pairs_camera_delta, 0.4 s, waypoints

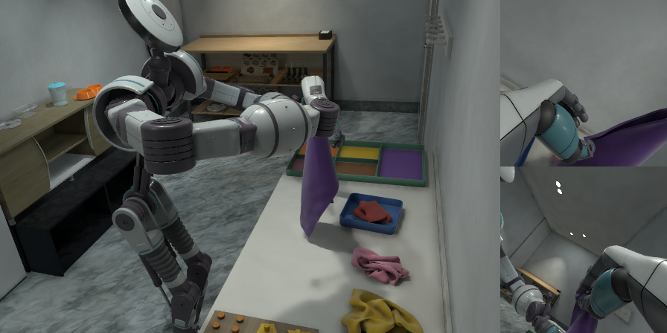R 193 -215 1467, 9 13 99, -2 -99 13, 0, tips 18 52 151, 29 66 154, 6 68 154. L 275 -93 1649, -11 61 -79, -99 1 14, 37, tips 22 -30 153, 30 -87 155, 6 -86 155. Base. Camera 1024, -7 -89 -45

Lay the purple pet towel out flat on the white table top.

R: position x=+0 y=+0 z=+0 thumb thumb_x=+7 thumb_y=+27 thumb_z=-12 index index_x=-1 index_y=-18 index_z=-8 middle middle_x=+1 middle_y=-10 middle_z=-5 | L: position x=-2 y=+21 z=-28 rotation rx=-0.2 ry=+0.0 rz=-0.3 grip=-7 thumb thumb_x=+0 thumb_y=-2 thumb_z=+0 index index_x=+0 index_y=+2 index_z=+0 middle middle_x=+0 middle_y=+3 middle_z=-1
